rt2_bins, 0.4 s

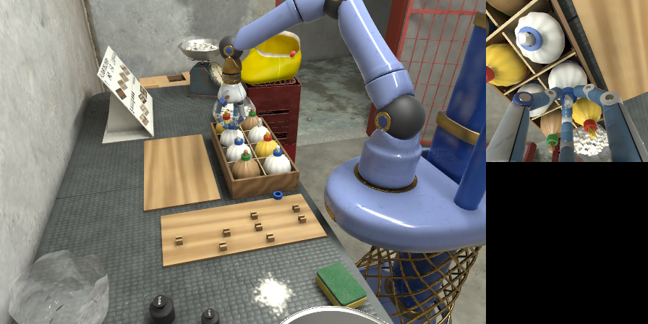R 404 -366 125, 1 -1 -100, 52 -85 1, 20, tips 0 -17 145, 18 9 146, -14 8 146. Base. Camera 591 661 632, -18 -83 -53, -98 22 -1

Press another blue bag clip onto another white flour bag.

0 128 128 161 128 128 128 246 129 128 128 127 129 127 128 128 128 128 128 128
